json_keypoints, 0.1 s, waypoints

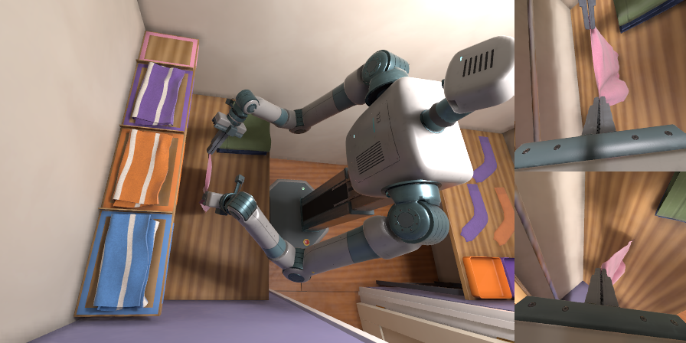R 617 -100 252, 49 46 -74, -84 0 -55, 2. L 618 102 253, 45 -30 -84, -88 0 -47, 2. Base. Camera 584 338 1202, -16 -35 -92, -98 -1 17
{"right": {"points": [558.2, -155.6, 341.2, 625.9, -99.8, 258.5, 607.3, -99.7, 246.3]}, "left": {"points": [564.2, 137.6, 354.4, 608.2, 102.1, 247.9, 628.0, 102.0, 258.5]}, "base": [0.0, 0.0, 0.000]}

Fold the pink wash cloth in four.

{"right": {"points": [529.0, -157.4, 321.9, 599.5, -101.6, 241.4, 578.4, -101.7, 226.9]}, "left": {"points": [534.2, 139.2, 335.8, 581.8, 104.2, 230.9, 599.2, 103.9, 240.8]}, "base": [-0.1, -0.2, 0.000]}
